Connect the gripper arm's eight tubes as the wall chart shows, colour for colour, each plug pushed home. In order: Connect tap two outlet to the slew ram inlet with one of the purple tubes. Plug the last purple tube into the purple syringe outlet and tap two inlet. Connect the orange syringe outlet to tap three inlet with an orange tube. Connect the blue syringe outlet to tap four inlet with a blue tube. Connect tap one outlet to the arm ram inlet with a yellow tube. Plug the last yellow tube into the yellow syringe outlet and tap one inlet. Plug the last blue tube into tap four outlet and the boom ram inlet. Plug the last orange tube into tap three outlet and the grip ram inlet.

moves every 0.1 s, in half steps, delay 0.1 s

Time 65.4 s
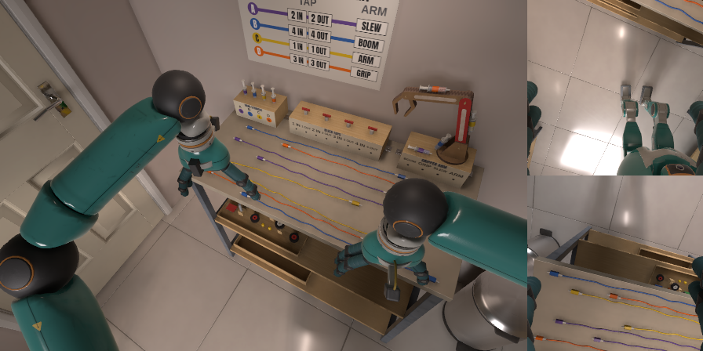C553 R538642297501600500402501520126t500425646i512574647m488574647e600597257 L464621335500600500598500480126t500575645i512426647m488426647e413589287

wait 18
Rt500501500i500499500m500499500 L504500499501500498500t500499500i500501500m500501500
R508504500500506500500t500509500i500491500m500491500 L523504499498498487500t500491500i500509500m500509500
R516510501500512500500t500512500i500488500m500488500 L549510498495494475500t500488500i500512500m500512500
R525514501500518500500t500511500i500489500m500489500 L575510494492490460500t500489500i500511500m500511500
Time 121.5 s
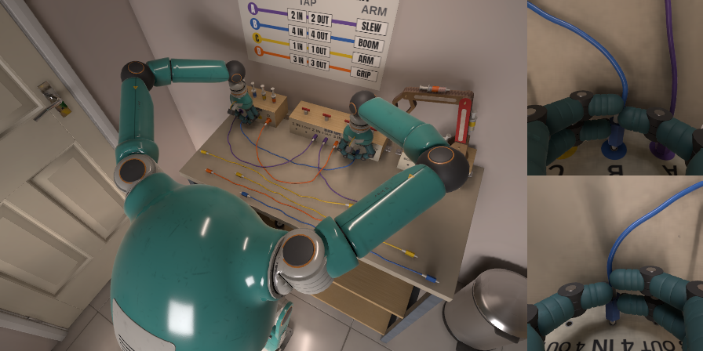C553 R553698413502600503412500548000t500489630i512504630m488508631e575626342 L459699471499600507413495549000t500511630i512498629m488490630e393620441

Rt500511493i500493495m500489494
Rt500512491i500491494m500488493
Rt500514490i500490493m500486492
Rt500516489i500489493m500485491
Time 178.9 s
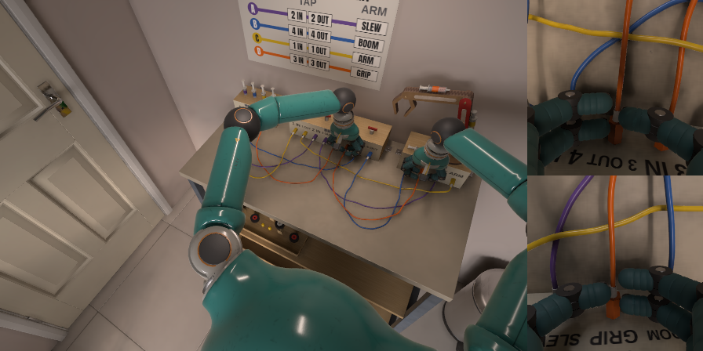C553 R597698389503599516412495547006t500488630i512511631m488511630e616633308 L547699421513599504413510548005t500511629i512489631m488489631e472629389

R498498499 L500498500
R499494497 L498494499t500501500
R497486497 L497488497
R496478492e503478490 L494478492
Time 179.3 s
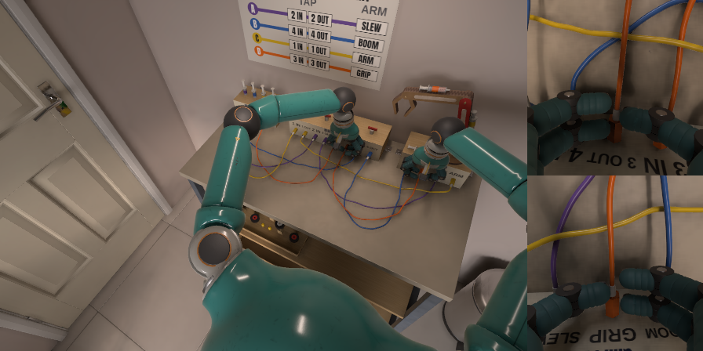C553 R597697389503599516412495547007t500488630i512511630m488511631e616633308 L547698421513599504413510548006t500512629i512489631m488489630e472627389

R492470485 L490470484
R479464466496500501500 L477464466499502504500
R465462445491502501500 L467462444500502508500
R454456427489504501500 L456456426501504511500t500499500
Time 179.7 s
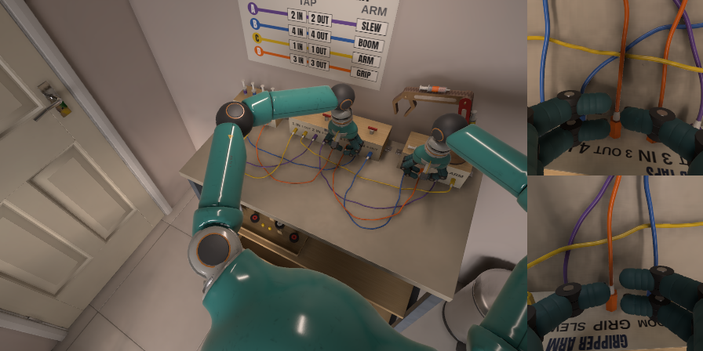C553 R594690384503599514412496547007t500488630i512511630m488511631e617628306 L543691415512599504413508549007t500513629i512489631m488489630e468623388

R448452417487504502500 L450454417498506512500e455456488
R454456425487502502500 L454460427498504512500e466460487
R464466441489502501500 L463468443499502510500
R476478461493502502500 L476478461498502506500
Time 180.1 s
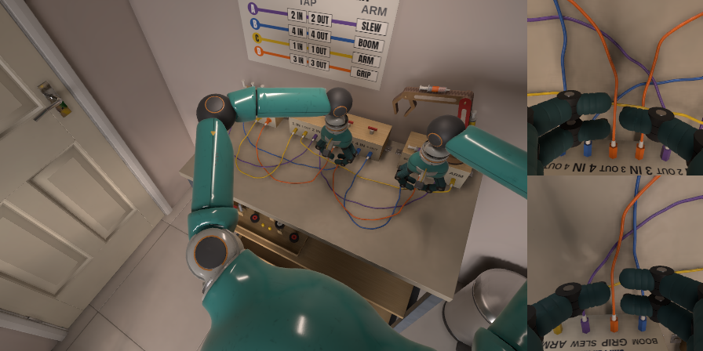C553 R584681367502600506413499549007t500488630i512511630m488511631e621621300 L534682399504600504414501552006t500512629i512489631m488489630e459615386

R484488478495502503500 L487488475497502503500
R493494489 L493494489
R497498497498500499500e496488499 L499498497499500502500
Re495492503
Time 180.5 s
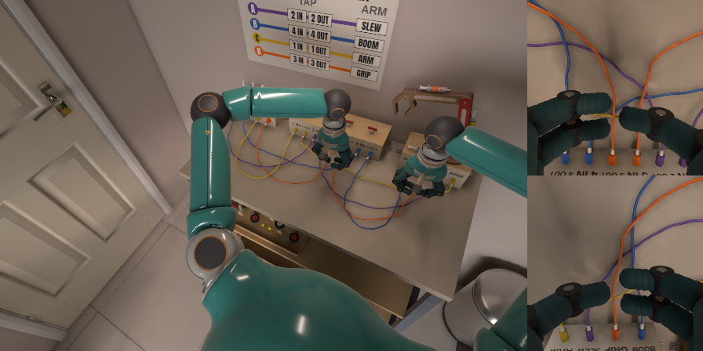C553 R581679363502600503414500550007t500488630i512511630m488511631e621619298 L531680395502600503415500553006t500512629i512489631m488489630e456613385

hold
R501500498t500496499i500504500m500504500 L498500499t500505500i500496499m500496500
R498492493t500488499i500512500m500512500 L496492492t500513501i500487500m500487501
R493484487t500484500i500516500m500516500 L492484487t500517501i500484500m500484501
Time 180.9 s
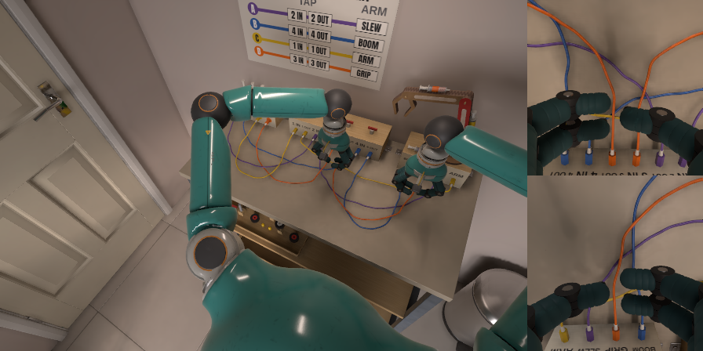C553 R581678362502600503413500550010t500486629i512513630m488513631e621618298 L531680394501600503415500553010t500514629i512487630m488487630e456613385

R490480484 L490482484t500513500m500487500
R490482484 L490482484
R491486489 L493486487
R494490492 L496490492
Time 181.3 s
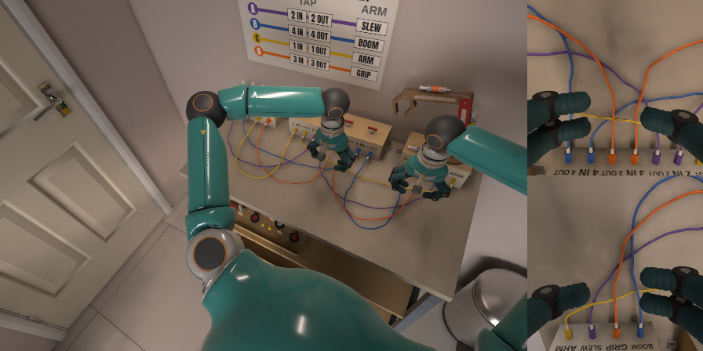C553 R579674359502600503413500550039t500471630i512527631m488527631e621616296 L529676391502600503415500553039t500529630i512473631m488473630e454611385

L497494495
L499498497
R500500500
hold
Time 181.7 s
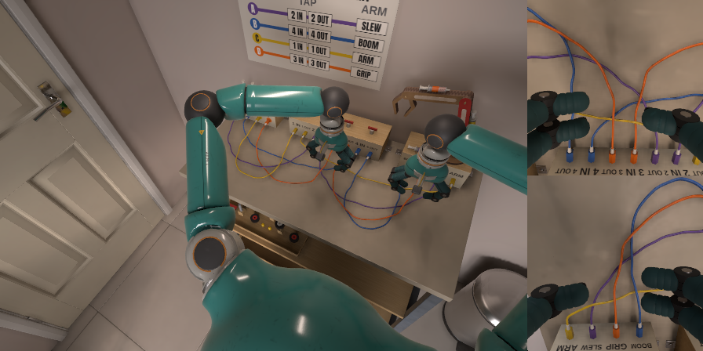C553 R579674358502600503413500550040t500471630i512528631m488528631e621615296 L529675390502600503415500553040t500529630i512473631m488473630e453610384

hold
hold
hold
hold
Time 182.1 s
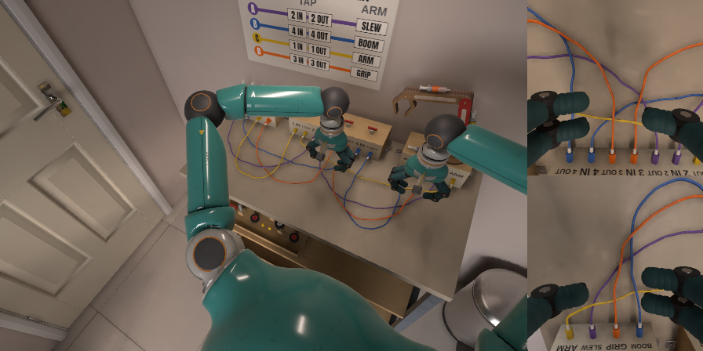C553 R579674358502600503413500550040t500471630i512528631m488528631e621615296 L529675390502600503415500553040t500529630i512473631m488472630e453610384

hold
hold
hold
hold
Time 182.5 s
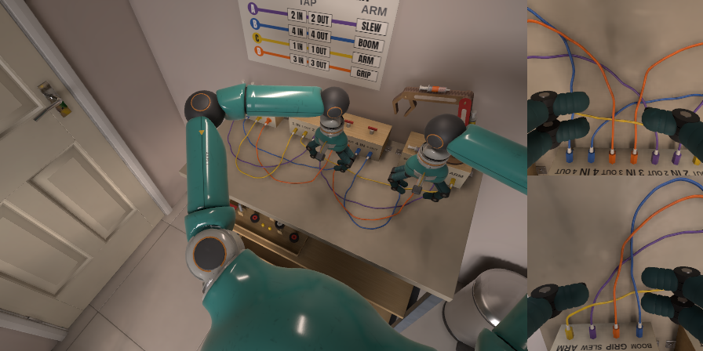C553 R579674358502600503413500550040t500471630i512528631m488528631e621615296 L529675390502600503415500553040t500529630i512473631m488472630e453610384

done
